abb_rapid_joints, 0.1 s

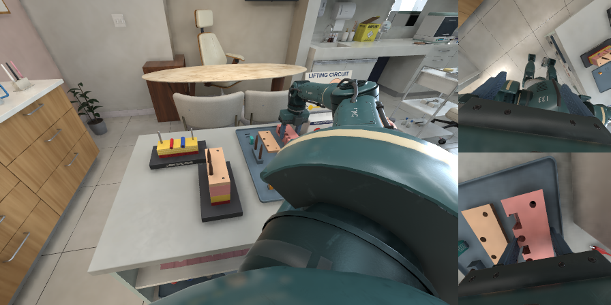R joints 80 85 -104 41 -72 74 -3, 284 -759 911, 0 0 -100, -68 -73 0, 56. L joints 154 33 -92 93 -31 115 -107, 257 131 1387, 0 0 -100, 0 -100 0, 110. Torso joints 434. Base. Head -52 40. Camera 82 -67 1372, 47 -60 -64, -79 -62 0
T_ROB_R: MoveAbsJ [79.9,84.7,-103.7,40.9,-72.1,73.8,-3.5], vmax, fine, tool0;
T_ROB_R: g_MoveTo 56.0;
T_ROB_L: MoveAbsJ [153.6,32.9,-92.4,93.0,-31.0,115.3,-106.6], vmax, fine, tool0;
T_ROB_L: g_MoveTo 110.0;
Set_torso [434.0];
Set_base [0.0,0.0,0.0];
Set_head [-51.9,39.9];

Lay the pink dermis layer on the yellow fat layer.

T_ROB_R: MoveAbsJ [81.0,85.4,-103.0,41.6,-73.6,74.8,-3.1], vmax, fine, tool0;
T_ROB_R: g_MoveTo 42.0;
T_ROB_L: MoveAbsJ [153.6,33.1,-92.4,93.1,-31.0,115.3,-106.6], vmax, fine, tool0;
Set_base [0.0,0.1,0.0];
